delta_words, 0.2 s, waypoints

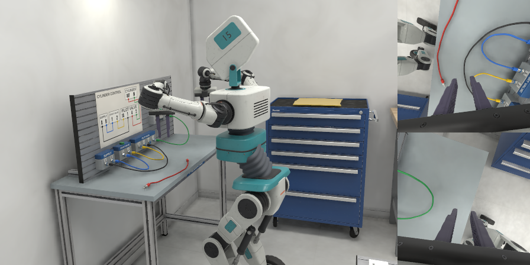R 37 413 2288, 4 98 17, 98 -1 -21, 34. L -194 443 1916, 0 98 22, -100 0 -1, 33. Base. Camera 621, -1 22 97, 100 4 0

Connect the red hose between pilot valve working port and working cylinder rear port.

R right 1 away 1 tipaway 0 L away 1 tipaway 0 B508500528
